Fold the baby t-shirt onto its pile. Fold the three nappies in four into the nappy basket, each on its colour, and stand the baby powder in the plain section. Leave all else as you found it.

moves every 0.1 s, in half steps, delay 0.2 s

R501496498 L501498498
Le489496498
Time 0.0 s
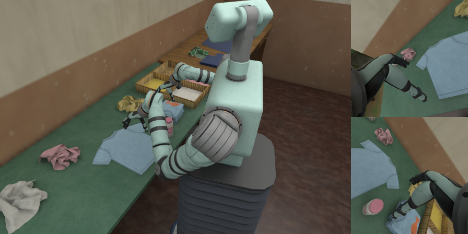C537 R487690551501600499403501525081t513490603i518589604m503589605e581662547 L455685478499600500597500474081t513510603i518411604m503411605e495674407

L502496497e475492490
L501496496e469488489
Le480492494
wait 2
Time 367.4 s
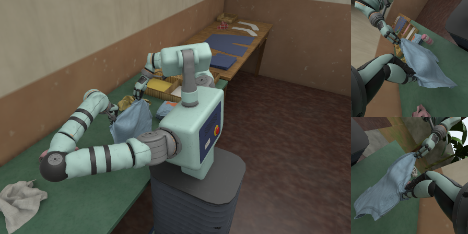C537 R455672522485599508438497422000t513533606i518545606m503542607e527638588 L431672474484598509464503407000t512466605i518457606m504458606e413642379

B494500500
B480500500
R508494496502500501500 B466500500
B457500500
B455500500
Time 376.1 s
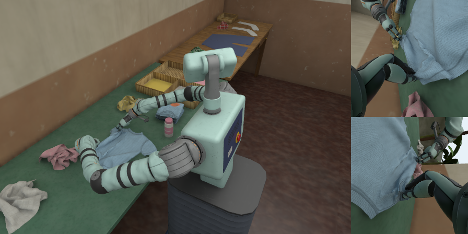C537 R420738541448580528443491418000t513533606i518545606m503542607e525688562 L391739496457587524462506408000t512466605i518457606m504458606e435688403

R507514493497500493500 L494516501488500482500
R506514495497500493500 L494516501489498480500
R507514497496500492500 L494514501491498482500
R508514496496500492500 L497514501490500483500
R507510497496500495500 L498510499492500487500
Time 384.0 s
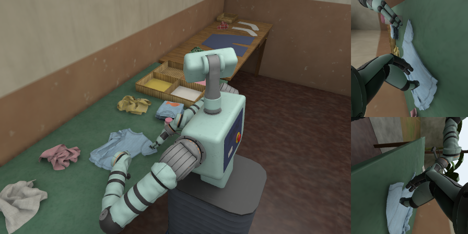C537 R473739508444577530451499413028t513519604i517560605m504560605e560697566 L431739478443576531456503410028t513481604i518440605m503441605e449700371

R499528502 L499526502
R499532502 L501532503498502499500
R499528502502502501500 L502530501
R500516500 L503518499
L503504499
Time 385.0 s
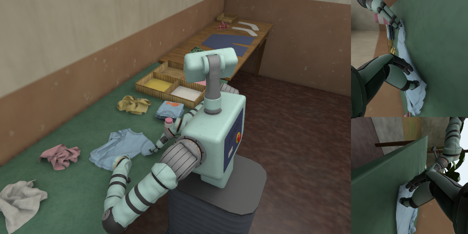C537 R472747508444577531450499413028t513519604i517560605m504560605e561700564 L431747478444577531455502411028t513481604i518440605m503441605e451703373

R503500499 L501502498
R503502499 L503502499
R501502498 L503502499
R501502498
L500500500
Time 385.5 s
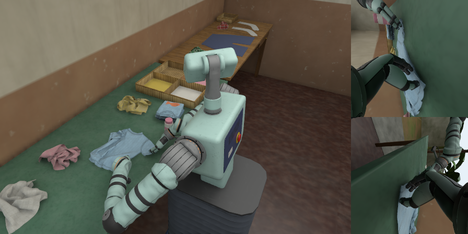C537 R472748508444577531450499413028t513519604i517560605m504560605e561701563 L431748478444577531455502411028t513481604i518440605m503441605e451703373

R501500498 L500502500
R501502498
R501502498
R501502498
Ri501500500 L501502498i501499501
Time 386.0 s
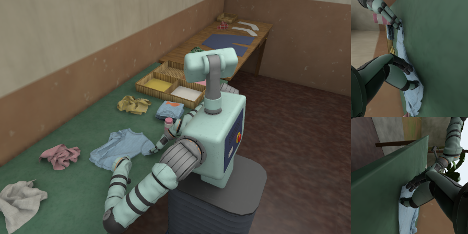C537 R472749508444577531450499413028t513519604i517560605m504560605e561701563 L431749478444577531455503411027t513481604i517441605m503441605e451703373

R502502501
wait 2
Rt500502500i501498500m500497500 Lt500498500i501503500m500503500
Rt500504500i501496500m500495500 Lt500495500i501506500m500505500
Lm500505500
Rt500504500i501496500m500495500 L498500499t500495500i501506500m500505500
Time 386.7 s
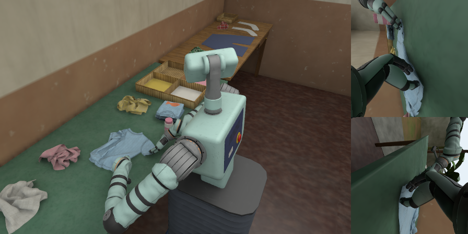C537 R472749508444577531450499413026t513520604i517559605m504558605e561701563 L431749478444576531455503411026t513480604i517442606m503442605e451703373

Rt500504500i501495500m500495500 Lt500496500i501507499m500505500
Rm500495500 L499502497t500496500i500507499m500505500
Rt500503500i501495500m500495500 Lt500496500i500507500m500505500
R502502501t500503500i501494500m500495500 Lt500496500m500505500
Rt500503500i501494500m500495500 Lt500496500i500506500m500505500
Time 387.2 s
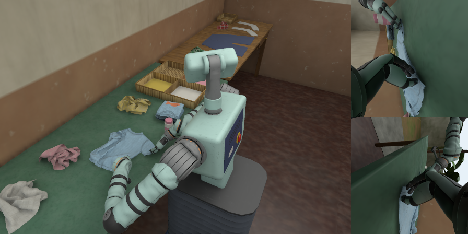C537 R472749508444577531451498413015t513525604i517556606m504551605e561701563 L431749478444576531455503411012t513474604i517449605m503449605e451703373

Rt500504500i501493500m500495500 L498502499t500496500i501507499m500505500
R502502501t500504500i500493499m500495500 Lt500495500i501508499m500506500
Rt500504500i500492499m500495500 Lt500495500i501507499m500506500
Rt500504500i500493499m500495499 Lt500495500i500506499m500506500
R500500500t500504500i501494500m500495500 Lt500494500i500501500
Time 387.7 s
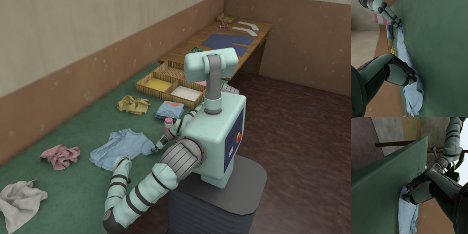C537 R472748508444577531451499413004t513530604i517549606m504544606e561701563 L431748478444576531455503411000t513468605i518456606m503457606e451703373

Rt500504500i501494500 L499502497t500493499
R502502501t500505500i500494499 Lt501493498i499506498m500502499
Rt500506500i500497499 Lt501489496i499509497m501504498
Rt500507499i500498499 Lt502487495i499511495m501505497
Rt500508499i500497499m500499499 Li499511496
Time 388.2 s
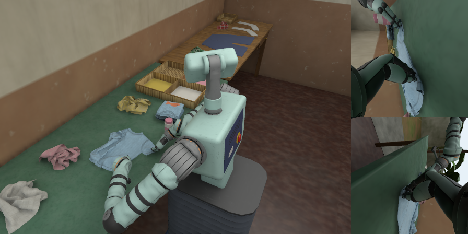C537 R472748508444577531450499413000t513532605i518544606m504539606e561701563 L431748478444576531455503411000t512467606i518457606m503461606e451703373

Rt500508497i499494498m500497498
Rt501511496i499491497m500496498
Rt501514495i499488496 Lt502488496
R500502500m501496498
R501500498t502520493i499486494m501495497 L502500497t502484494i497510496m500506497
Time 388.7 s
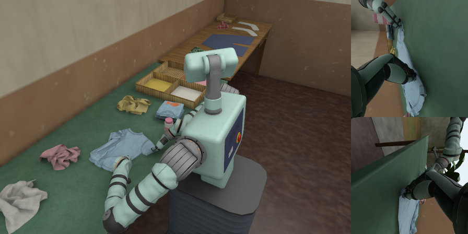C537 R473748508444577531450499413000t512534605i518544606m503538605e561701563 L431748478444576531455503411000t512465605i519461604m504462606e451703373

R507496497499500497500t504529487i497481491m501492495 L507494493499500497500t504475488i496515492m500509495
R511490495496498495500t505534483i497478488m501490494 L513488487498500496500t505470484i496517490m501510493
R515486493496498495500 L520486485498498496500
R517486492497500493500 L525490481497498493500m501511493
R520490489496500492500 L526494479497500493500
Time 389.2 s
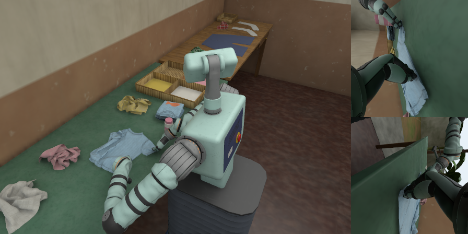C537 R474748507446579529451499413000t512537605i518540605m504536605e561700564 L433747477445578530455503411000t511461604i518464603m504461606e451703371

R520494489494500491500i496480489 L528496480497500493500i497516491m502511494
R521496487494500491500t505529484 L528498483495500494500
R521496487496500492500 L528498483496500492500
R523498487496500492500 L530498481496500492500t502503501i500494502m501497499
R523496487496500492500 L532498481497502493500
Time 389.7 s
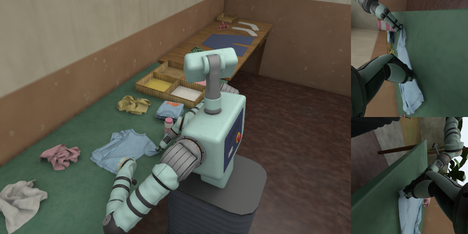C537 R479746505452584526451499413000t512540604i519541605m503537605e561698565 L440746472450582527456502410000t511460603i518464603m503461606e453702367

R527498485497500491500t505522487 L533498484497502493500t502503501
R527498485496500492500 L532496485496500495500t505481491i498512494m501507496
R520498489496500495500 L525496488496500495500t506474486i498518491m501511495
R515498493498500496500 L516496491t506475486i498518491m501511495
Lt505482490i498512494m501509495
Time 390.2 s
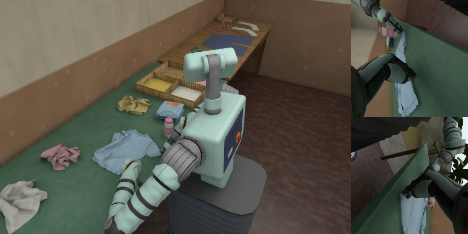C537 R486746501458588523451499413000t511546602i518538604m503538605e563698565 L449746467455586525456502410000t511459603i518461604m504457605e455702364

Rt501491503i500504502m500504500 Lt503495498i499503499m502503498
Lt503499500i500501500m502502499
L503498499t504492497i499505498m501505498
Rt501497500i499498499m500500499 Lt504489496i499507497m501506497
Rt502501499i498494498m501499499 Lt504491496i499506497m501505497
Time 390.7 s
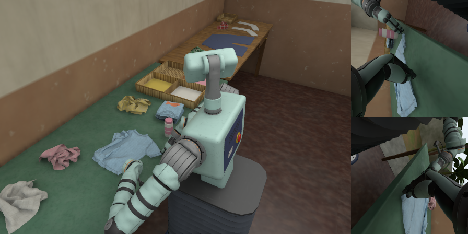C537 R487746500459589522451499413000t512545602i519541605m503540605e564698565 L450746467456586524455502411000t510460603i517461604m503458606e455702363

Rt502504498i498493497m501498498 Lt504494498i500504499m501504498
Rt503509496i498490496m501496498
Rt503507497i499491496 Lt504490496i500506497m500506497
Lt504489495
Rt502499501i500496499m500499500 Lt504487494i499508496m501507496
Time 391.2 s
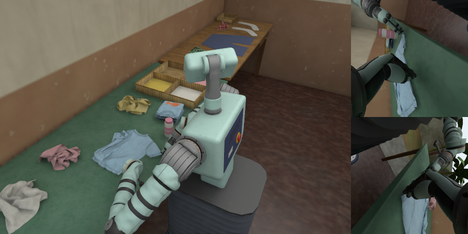C537 R487746500459589522451499413000t511545602i517541605m503540605e564698565 L450746467456586524455502411000t510459603i517462604m503457606e455702363

Rt501492503i499502501m500502501 Lt504486493i499509496
Lt504484492i498510495m501508495
Rt501497501i499498499m500500499 Lt504483491i498511494
Rt501496502i499498500m500501500 Lt505486494i500509496m501508496
Rt501496501 Lt505488495m502507497
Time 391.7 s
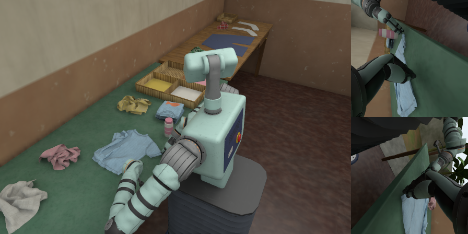C537 R487746500459589522451499413000t512544602i518541605m503540605e564698565 L450746467456586524455502411000t510458602i517462604m502457606e455702363

Rt502497501i499498499m500501500 Lt504488494
Rt502506497i499492496m501497498 Lt502502501i500498501m501502499
Rt503509496i498490496m501496498 Lt502504501i500496501m501501499
Rt503512494i498488495m501495497 Lt503502501i500498501m501502499
Rt503511495i498489495 Lt503499500i499501500
Rt502503499i500493497m500498499 Lt503492497i499505498m501505497
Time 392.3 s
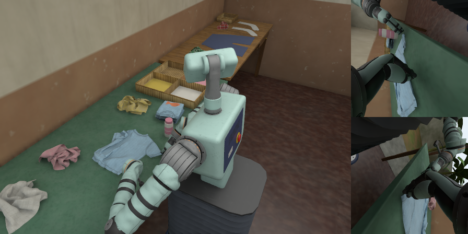C537 R487746500459589522451499413000t512545602i518540605m504540604e564698565 L450746467456586524455502411000t510459603i518461604m503457606e455702363

Rt501492503i499502501m500502501 Lt503493498i499504498
Ri498503501 Lt504490496i499507497m501506497
Lt503493497i499505498m501505497
R501496498t502505498i498493497m500498499 L500496500t503496498i500502499m501504498
R499488502498500496500t502499500i499497499m500502500 L495490504496500495500t503502500i500496501m500499499
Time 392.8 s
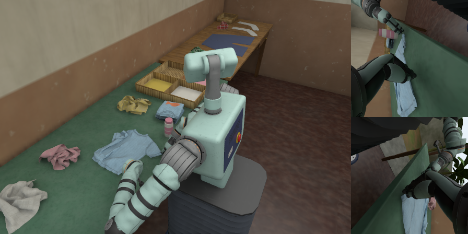C537 R487746500459589522451499413000t512544602i519542605m503540605e564698565 L450746467456586524455502411000t510459603i517462604m503457606e455702363

R495478507496500492500t501485502i500508501m500510501 L488480507495500489500t503513502i501487502m500493499
R493470510493500485500t502480502i501516501m500521502 L480472511492500483500t503517502i500480502m500484500
R490466510491500482500t501475503i500518500m499519502 L474468516489500478500t503523502i501482501m500486500
R488470511491500482500t501476504i500517501m500514502 L469472517486498478500i500485500m500488500
R486476510489500480500t500487501i499510499m500505499 L466476518489498478500t500510500i500492499
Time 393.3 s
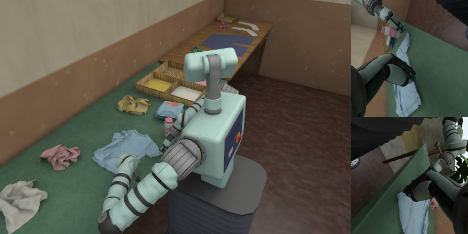C537 R486742502466592519451500413000t512537602i519547606m503551605e560693568 L447742468465591520456502410008t512470604i518450606m503448605e450697366

R483482510487502479500m501502499 L462478520490498479500
R480486511487502479500 L460482519490498479500
R484492509490502483500 L468488515490498483500
R489496505493500488500 L476490510493500488500
R496496502 L487492505
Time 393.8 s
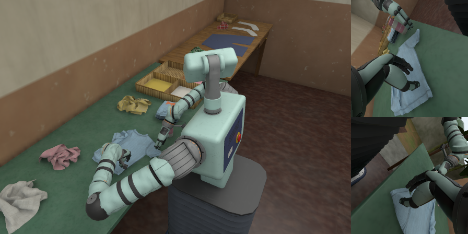C537 R482737505485598509450500414029t513518604i518561605m504560605e550683573 L437738473484598509458501409031t513483604i518439605m503439605e439687376

hold
hold
hold
R498516499499502497500 L502516497499498497500
R497536501498502496500 L501536496498498496500
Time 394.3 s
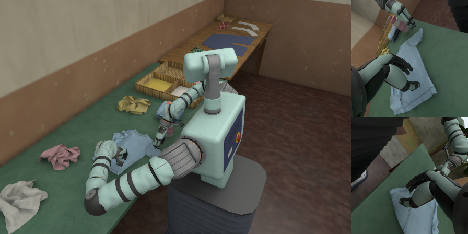C537 R481737505488599507450500414030t513518604i518561605m504560605e548680573 L435737474488599507458501409031t513483604i518439605m503439605e437685379

R497542501498500496500 L499546494498500496500
R499538502498500496500 L500542493498500496500
R500522500 L501524496
hold
R501498498
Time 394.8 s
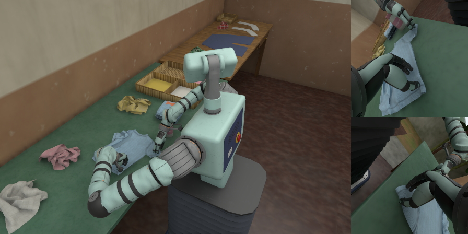C537 R480747506492600505449500414030t513518604i518561605m504561605e547685572 L434747473491599505458501409031t513483604i518439605m503439605e439690380

L501498498
L501498498
hold
hold
R500496500
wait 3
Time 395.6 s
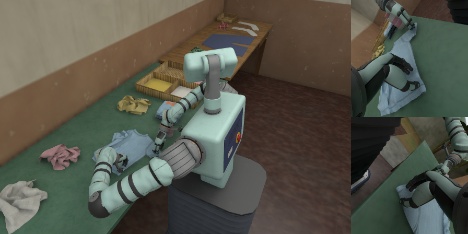C537 R480747506492600505449500414030t513518604i518561605m504561605e547685571 L434747473491599505458501409031t513483604i518439605m503439605e439690380

R501500498 L501498498
L501500498
R503502499 L501502498
R503502499 L503502499
R501502498 L503502499
R500502500 L500502500
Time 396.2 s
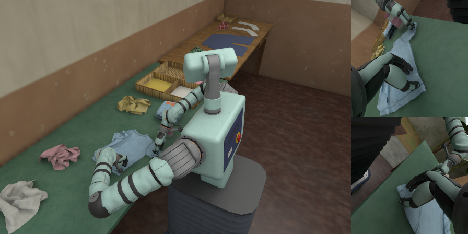C537 R480748506492600505449500414030t513518604i518561605m504561605e547686571 L434748473491599505458501409031t513483604i518439605m503439605e439691380

R500502500 L500502500
hold
R501502498 L501502498
hold
hold
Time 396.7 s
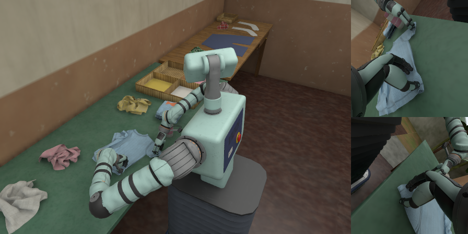C537 R480749506492600505449500414030t513518604i518561605m504560605e547686571 L434749473491599505458501409031t513483604i518439605m503439605e439691380

R500502500 Li500500501
hold
hold
Li499499500
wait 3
Rt500502500i500499500m500499500 Lt500498500i500501500m500501500
Rt500505500i500496500m500496500 Lt500495500i501505500m500505500
hold
R502502501t500505500i500496500m500496500 Lm500505500
Rt500504500i500496500m500496500 Lt500496500i500505500m500505500
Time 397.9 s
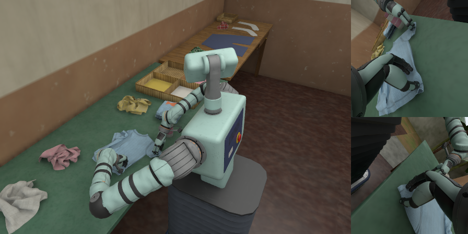C537 R480749505492600505449500414027t513520604i518560605m504559605e547686571 L434749473491599506458501409030t512482604i517439605m503440605e439691380

Rt500504500i500496500m500496500 Lt500496500i500505500m500505500
Ri500496500m500496500 Lt500496500i500505500m500505500
Rt500504500i500496500m500495500 Lt500496500i500506500m500505500
Rt500504500i500496500m500495500 Lt500496500i500506500m500505500
Rt500504500i500496500m500495500 L501502498t500496500i500506500m500505500
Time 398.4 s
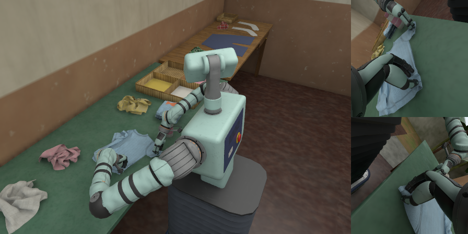C537 R480749506492600505449500414016t513526604i517555605m504553605e547686571 L434749473491599506459502409017t512476604i518445605m503448605e439691380

Rt500504500i500495500m500495500 Lt500495500i500506500m500505500
Rt500504500i500495500m500495500 L501502498t500495500i500507500m500505500
Rt500504500i500495500m500495500 Lt500495500i500507500m500506500
Rt500504500i500495500m500495500 Lt500495500i500508499m500506500
Rt500505500i501494500m500494500 Lt500494500i500508498m501506500
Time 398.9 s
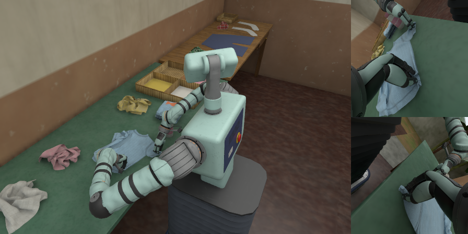C537 R480749506492600505449500414005t513531605i517550605m504547605e547686571 L434748473491599506459502409005t512471605i518452606m503454606e439691380

R503502499t500506500i501496500m500493499 Lt501493500i500507498m501505499
Rt500508499i500499499 L501502498t501495499i499504499m501503499
Rt500508498i500495499m500495498 Lt501490497i499507498m500505498
R502502501t500513496i499491498m500494497 Lt501485495i498510496m500507497
Rt501515495i499489497m501493497
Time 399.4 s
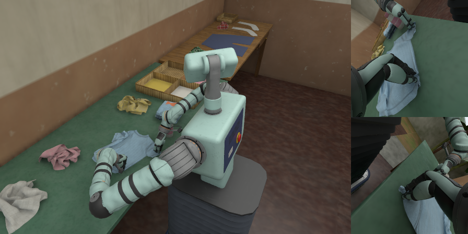C537 R480749505492600505449500414001t513531606i518546606m503543607e547686571 L434748473491599506458501409000t512469606i519457606m504459607e439691380

Rt501516494 Li498510496
Rm501493497 Lt502485495
hold
Rt501519494i499490496m500493496 Lt502484494i499511495
R504498501t502527489i499485493m501490494 L501496498t503475490i499517492m502509495
R506492499t504536482i498479489m501487492 L502490497500502500500t505467483i498523488m502512493
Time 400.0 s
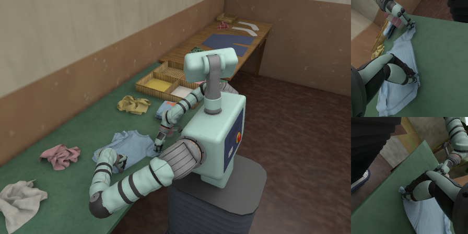C537 R480749505492600505449500414000t513531606i517544606m503542607e547686571 L434749473491599505458501409000t512469606i517457606m502460607e439691380

R506484499t504536482i499478489 L506486495
R504480498 L510484492t505467483
R504482498499500497500 L514484490498500499500m502511493
R503484499 L517486490
R503486499499500497500 L521488487499500497500
